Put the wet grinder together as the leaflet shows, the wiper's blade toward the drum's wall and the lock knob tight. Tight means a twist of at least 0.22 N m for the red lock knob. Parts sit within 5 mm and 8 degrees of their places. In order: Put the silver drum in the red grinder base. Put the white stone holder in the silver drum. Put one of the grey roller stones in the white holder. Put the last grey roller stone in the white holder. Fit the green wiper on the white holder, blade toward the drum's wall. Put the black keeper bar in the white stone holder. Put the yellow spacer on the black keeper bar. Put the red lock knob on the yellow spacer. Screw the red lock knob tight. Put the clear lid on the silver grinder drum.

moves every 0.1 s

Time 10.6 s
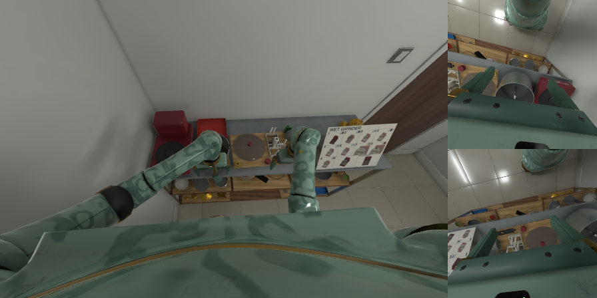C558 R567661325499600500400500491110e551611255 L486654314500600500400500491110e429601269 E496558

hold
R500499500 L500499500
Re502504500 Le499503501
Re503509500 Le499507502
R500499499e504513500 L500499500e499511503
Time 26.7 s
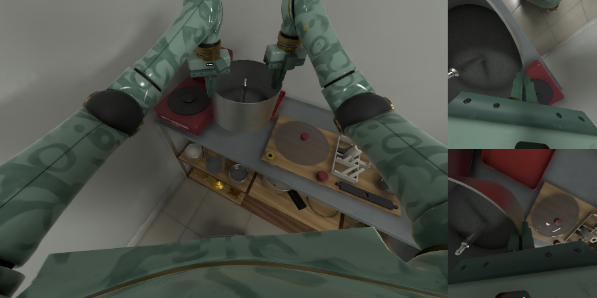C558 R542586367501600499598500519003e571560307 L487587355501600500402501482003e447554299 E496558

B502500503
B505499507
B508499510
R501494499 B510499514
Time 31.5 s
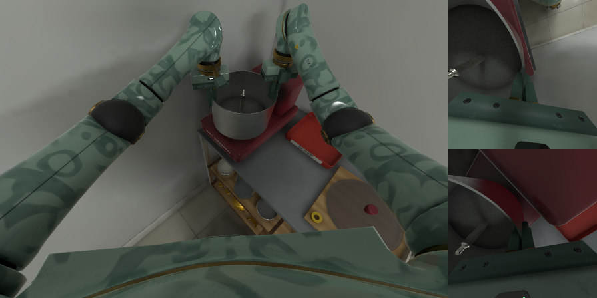C558 R541597368501600499598500519003e567568305 L487598356501600500402501482003e446558298 E496558

hold
hold
R500495499500500500500 L500495499500500500500
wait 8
R500498498500500500519 L500499498500500500519
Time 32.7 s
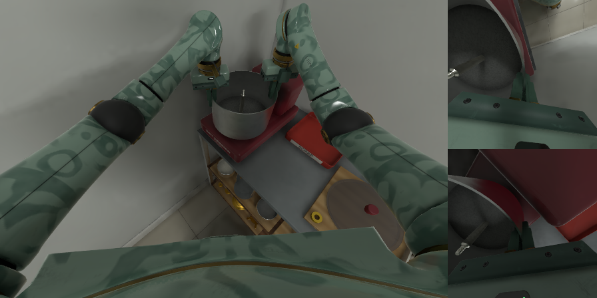C558 R541597368501600499598500519003e567568305 L487597356501600500402501482005e446558298 E496558

hold
hold
hold
R500499499 L500498499
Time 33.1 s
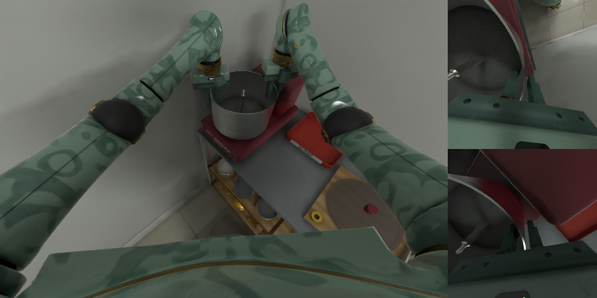C558 R541597368501600499598500519022e567568305 L487598356501600500402500482022e446558299 E496558

R500494498 L499494498
R500484498 L499484498
R501472498 L500472499
R501463498 L501463500
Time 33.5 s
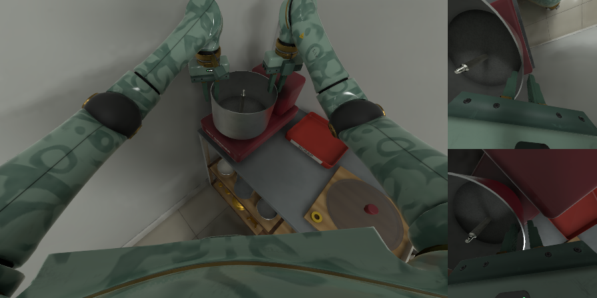C558 R542588368501600499598499519022e570564307 L487589356501600500402501482022e446555300 E496558

R501460499 L501459499e496469507
R501464499 L500463498e494469506
R500470499 L500469499e496472503
R500477500 L500477500e499478502
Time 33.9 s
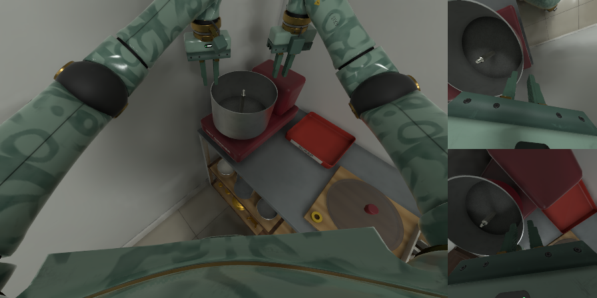C558 R542574368501600499598499519022e574551310 L487574356500600500402500482022e444542302 E496558

R500485500 L500485500
R499493500 L500493500
R499497500 L500497500
hold
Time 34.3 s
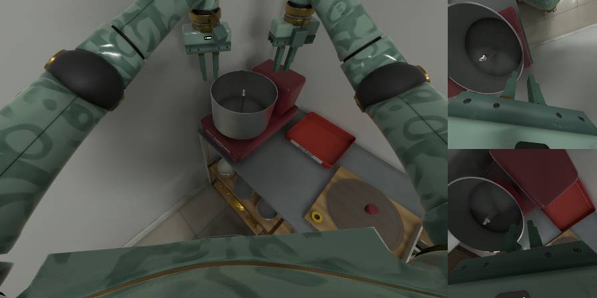C558 R542571368501600499598500519022e575547311 L487571356501600500402500482022e444538302 E496558

hold
L500499499
hold
B499500497
R500499499 B495500489
B489500478
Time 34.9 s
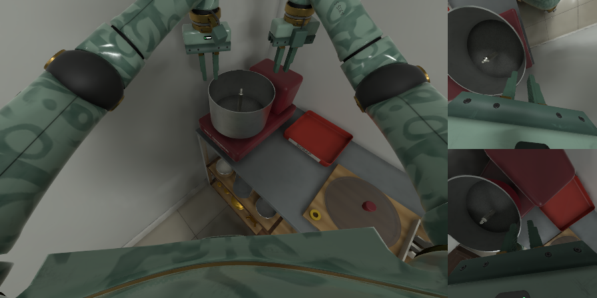C558 R542571367501600498598499519022e574547311 L487571356501600499402501482022e444538302 E496558

R501498498501500500500 B484501467
B479501456
B475502447
B471502438
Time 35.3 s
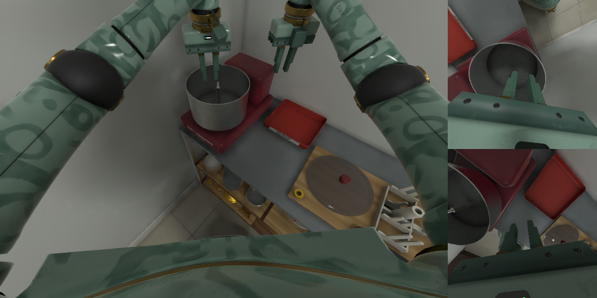C558 R542571368501600499598499519022e575547310 L487571356501600500402500482022e444538302 E496558

B468502431
B465503426
B464504423
B464503423
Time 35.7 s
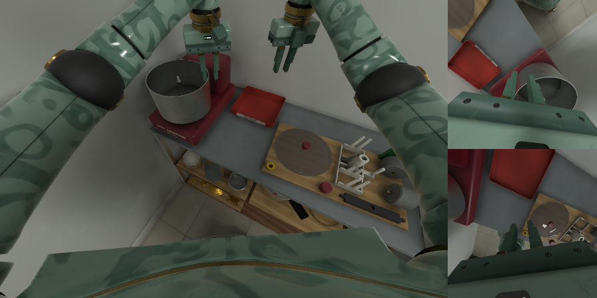C558 R542571368501600499598499519022e571547315 L487571356500600500402500482022e441538303 E496558

R499499499 B464503423
B465503424
B467503430
B470502436
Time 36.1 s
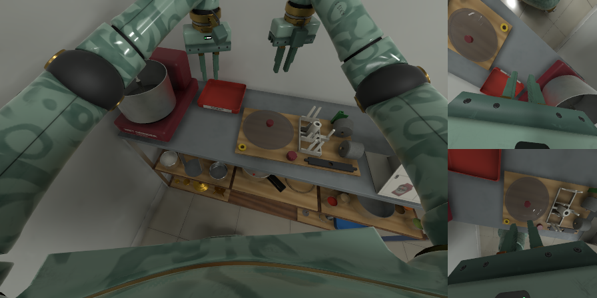C558 R542571368501600499598500519022e572547314 L487571356500600500402500482022e442538303 E496558

B473502444
B478501453
B482501462
B488501475
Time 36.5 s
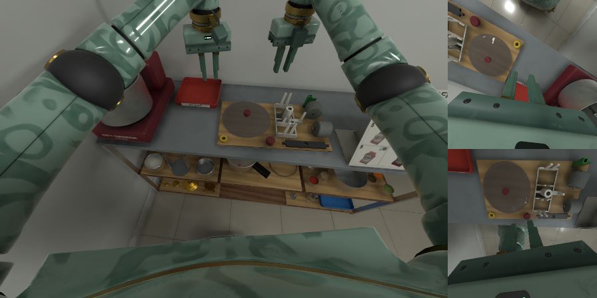C558 R542571368501600499598500519022e573547312 L487571356500600500402500482022e443538303 E496558

B494500487
B499499494
B502499495
B504499491
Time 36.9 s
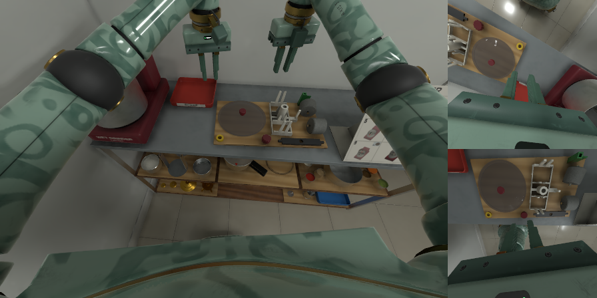C558 R542571368501600499598499519022e575547310 L487571356501600500402500482022e444538302 E496558

B506498485
B509497479
B511496474
B513495470
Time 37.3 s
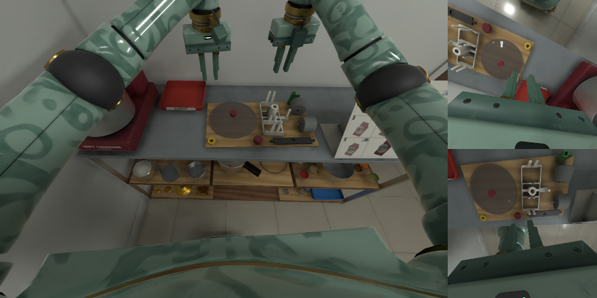C558 R542571368501600499598499519022e574547311 L487571356501600500402501482022e443538301 E496558

B515494465
B516493461
B517493457
B519493454
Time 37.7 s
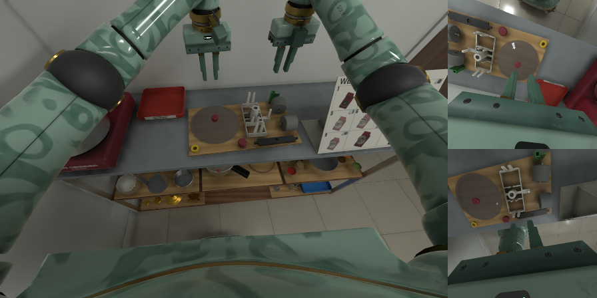C558 R542571368501600499598499519022e573547311 L487571356501600500402500482022e442538300 E496558

B520492452
B520491450
B521491447
B522491447
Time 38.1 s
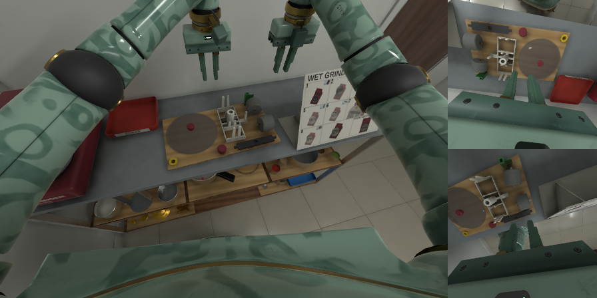C558 R542571368501600499598499519022e572547311 L487571356500600500402500482022e442538300 E496558

B522491447
B522491447
B522491447
B521491448
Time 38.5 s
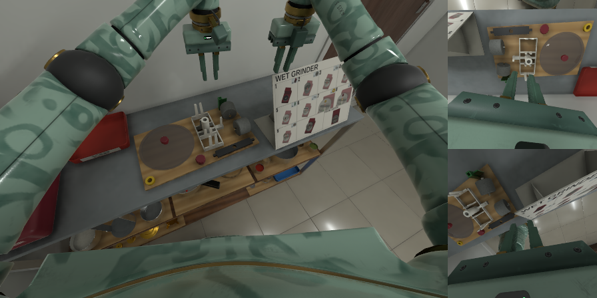C558 R542571368501600499598499519022e573547311 L487571356501600500402500482022e442538300 E496558

B520492450
B519492453
B518492455
B517493459
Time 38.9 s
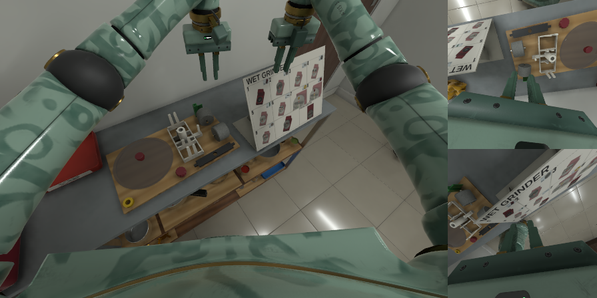C558 R542571368501600499598499519022e573547311 L487571356500600500402500482022e443538300 E496558

B515494463
B513495468
B512496472
B510496477
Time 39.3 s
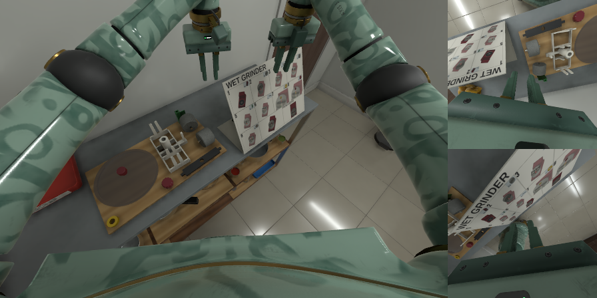C558 R542571368501600499598499519022e575547311 L487571356500600500402500482022e444538302 E496558

B507497482
B505498487
B503499493
L499499499
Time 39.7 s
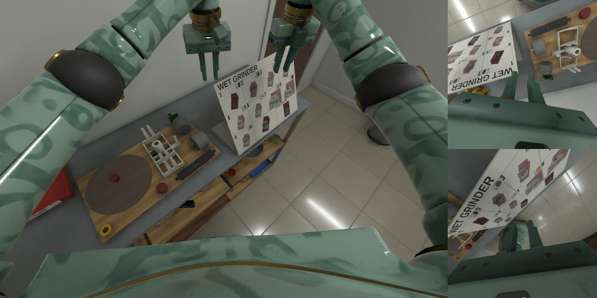C558 R542571368501600499598499519022e575547310 L487571356500600500402500482022e444538302 E496558

hold
hold
hold
hold
E512497
